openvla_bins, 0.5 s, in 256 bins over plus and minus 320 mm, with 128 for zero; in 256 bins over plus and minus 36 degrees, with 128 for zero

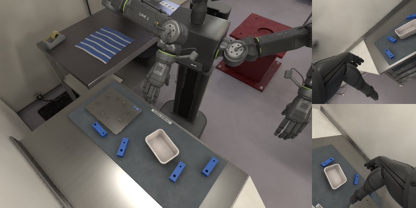R 14 -39 654, 0 57 82, -53 70 -48, 81, tips 13 -10 103, 18 89 104, 3 89 105, -11 90 102, -24 88 86. L 437 67 650, 0 57 82, 53 -70 49, 81, tips 13 10 103, 18 -89 104, 3 -90 105, -11 -90 102, -24 -88 86. Base. Camera 844, 0 -57 -82

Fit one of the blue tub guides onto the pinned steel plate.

128 128 128 128 128 128 255 128 128 128 128 128 128 128 128 128 128 128 128 128 128 128 128 128 128 128 128 128 255 128 128 128 128 128 128 128 128 128 128 128 128 128 128 128 136 138 150
